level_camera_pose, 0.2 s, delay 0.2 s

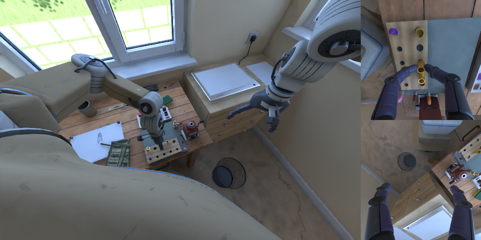R 255 378 229, 0 100 0, -93 0 37, 126, tips 0 -74 146, 0 74 147. L -109 622 243, 0 100 0, -36 0 93, 12, tips 0 15 145, 0 -14 146. Base. Camera 676, 0 84 54, 100 0 0
R564595307500600500407500537126t500500500i500500500 L473656311500600500464500593012t500500500i500500500 B500500500

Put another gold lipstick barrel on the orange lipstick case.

L473652311500600500464500593000t500495498i500508497
